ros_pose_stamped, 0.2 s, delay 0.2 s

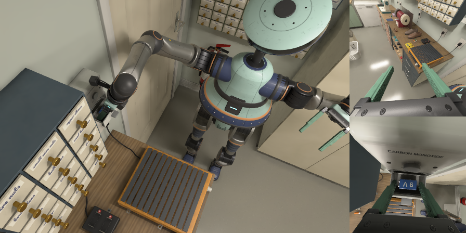R 501 -447 1319, 1 -46 -89, -100 -1 0, 61. L 296 282 1343, 71 -40 -58, -39 -91 16, 80. Camera 865 -78 2079, -50 -14 -85, -40 92 8
right_pose: {position: {x: 0.5011, y: -0.4469, z: 1.3186}, orientation: {x: 0.692, y: -0.682, z: 0.167, w: 0.165}}
right_gripper: {position: 0.0611}
left_pose: {position: {x: 0.2956, y: 0.2821, z: 1.3425}, orientation: {x: 0.877, y: -0.142, z: 0.430, w: 0.160}}
left_gripper: {position: 0.0800}

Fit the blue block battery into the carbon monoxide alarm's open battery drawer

right_pose: {position: {x: 0.5003, y: -0.4405, z: 1.3315}, orientation: {x: 0.692, y: -0.682, z: 0.167, w: 0.165}}
right_gripper: {position: 0.0610}
left_pose: {position: {x: 0.2955, y: 0.2818, z: 1.3428}, orientation: {x: 0.877, y: -0.142, z: 0.430, w: 0.160}}
